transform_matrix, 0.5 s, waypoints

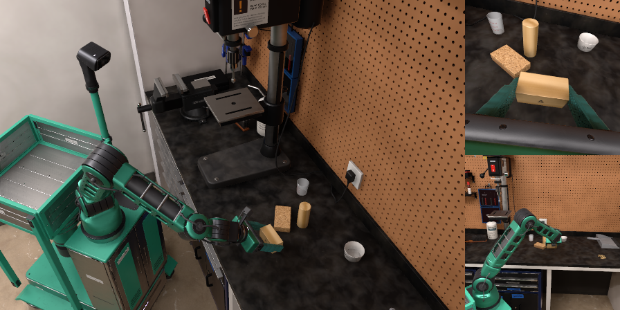R 952 35 85, 49 59 -64, 77 -64 0, 89. Camera 1186 -859 1329, -29 68 -68, 92 39 -1
matrix: 0.410 0.770 0.489 0.952 0.494 -0.638 0.591 0.035 0.767 -0.001 -0.642 0.085; gripper: 0.089

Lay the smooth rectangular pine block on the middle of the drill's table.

matrix: 0.312 0.874 0.373 0.866 0.558 -0.486 0.673 0.106 0.769 -0.002 -0.639 0.237; gripper: 0.076
